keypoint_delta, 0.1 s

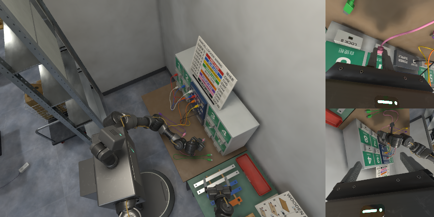R 180 1244 222, -3 57 82, -100 0 -4, 110. L 158 1538 567, 48 73 48, -70 -1 72, 15. Base. Camera 1643, -9 86 49, 100 10 0

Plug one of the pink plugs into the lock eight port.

R500500500 L514505472529503468503503485 B500500500
